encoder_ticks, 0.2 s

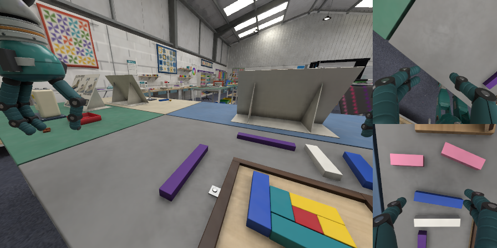R joints 91 75 -90 80 -82 81 42, 508 -424 86, -5 -11 -99, -94 33 1, 114, tips 0 -66 146, 12 66 147, -12 65 147. L joints 82 84 -69 112 -82 85 -28, 415 317 131, 0 0 -100, 26 -96 0, 57, tips 0 38 145, 12 -36 147, -12 -37 147. Torso joints 482. Base. Camera 201 11 219, 94 11 -33, 11 -99 0
3083,2896,1021,2953,1116,2973,2528,114,0,-66,146,12,66,147,-12,65,147,2986,3008,1259,3326,1120,3019,1729,57,0,38,145,12,-36,147,-12,-37,147,482,0,0,2048

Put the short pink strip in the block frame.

3060,2877,1021,2842,1114,2969,2452,115,0,-66,146,12,66,147,-12,65,146,2987,3008,1260,3326,1120,3019,1729,58,0,38,146,12,-37,147,-12,-37,147,482,0,0,2048
